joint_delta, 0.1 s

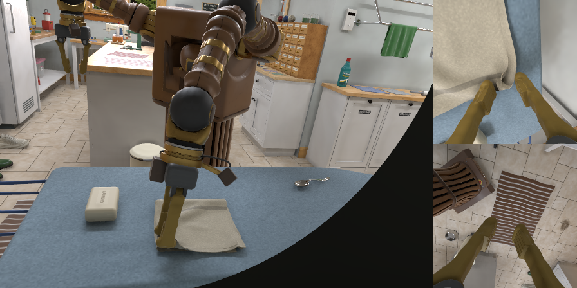R joints 123 44 64 113 -70 -79 17, 422 -199 1067, 0 0 -100, 70 -71 0, 25. L joints 108 9 -10 55 12 -34 115, 661 379 907, 31 7 -95, 67 70 27, 30. Torso joints 431. Camera 973 629 1235, -81 -45 -37, -53 84 12

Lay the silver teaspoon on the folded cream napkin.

L492502499483499493500500
